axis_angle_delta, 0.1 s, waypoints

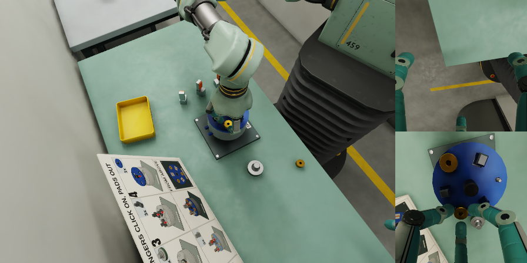R 484 -162 140, 0 0 -100, -47 88 0, 25, tips 0 -20 146, 18 10 147, -18 10 147. L 487 304 217, 0 0 -100, 0 -100 0, 142, tips 0 82 147, 71 -41 147, -71 -41 147. Base. Camera 731 3 689, -28 -34 -90, -68 73 -6

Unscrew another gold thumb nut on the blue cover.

right position: 0.0 0.0 0.0; rotation: 0.00 0.00 -1.00 59.2; gripper: 1.4; thumb: 0.0 0.4 0.0; index: -0.5 -0.2 0.0; middle: 0.5 -0.2 0.0
left position: 0.0 0.0 0.0; rotation: 0.24 -0.95 0.21 0.1
base: 0.0 0.0 0.0
